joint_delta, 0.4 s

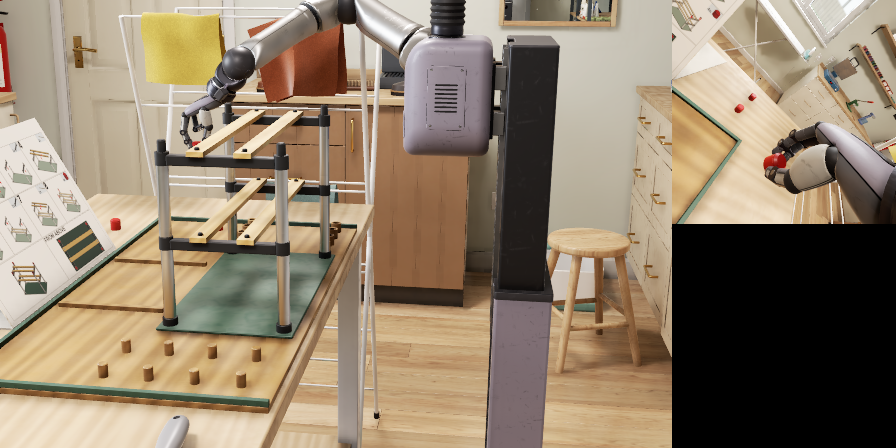R joints 125 35 43 98 -105 -48 79, 587 -138 177, 0 0 -100, 98 -17 0, 13, tips 13 27 104, 21 53 105, 5 53 105, -8 36 47. Torso joints 839. Base. Camera -18 1762 556, 15 -95 -27, -99 -16 0

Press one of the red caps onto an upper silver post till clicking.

R579426577574581391575487t502518493i498492497m500491496r500500500 B500500500
